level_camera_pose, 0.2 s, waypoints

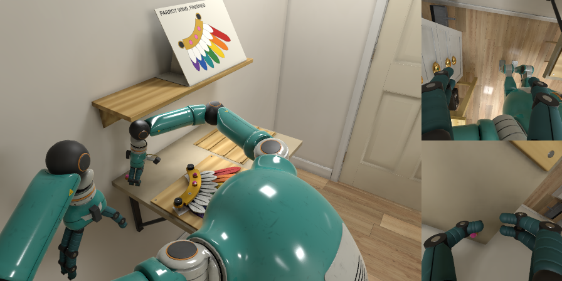R -301 740 898, -18 98 3, -8 2 -100, 24, tips 0 -21 129, 12 20 131, -12 20 131. L -262 539 428, 0 100 0, 54 0 84, 126, tips 0 75 145, 12 -74 147, -12 -74 147. Base. Camera 774, -1 53 85, 100 2 0
R425685475482598503492502400024t500500500i500500500m500500500 L434635357500600500554500584126t500500500i500500500m500500500 B500500500

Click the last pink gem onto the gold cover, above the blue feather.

R416686482477597505460495408025
